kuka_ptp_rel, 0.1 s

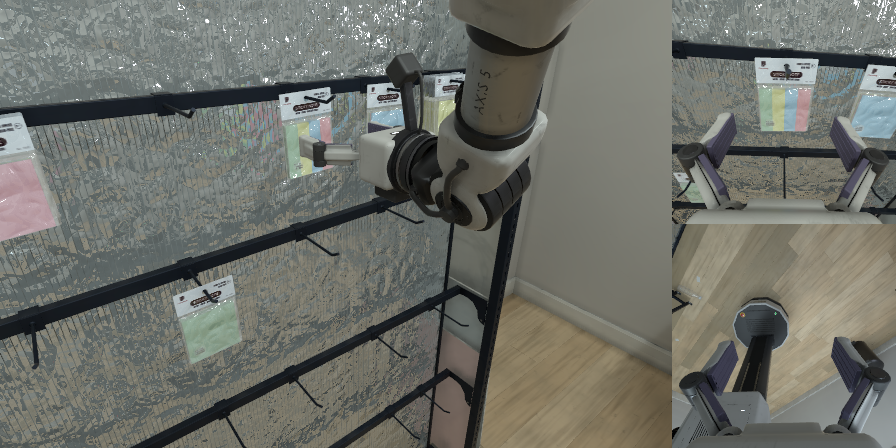R joints 157 0 78 0 -79 0, 564 -248 1312, 0 0 -100, 0 -100 0, 96. L joints 139 10 104 41 68 153, 699 462 1244, 71 71 0, 71 -71 0, 96. Torso joints 719. Camera 168 375 1383, 88 15 -44, 16 -99 -2

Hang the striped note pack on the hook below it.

L: PTP_REL {A1 -0.45, A2 0.27, A3 -1.10, A4 -0.11, A5 -0.52, A6 -0.45}
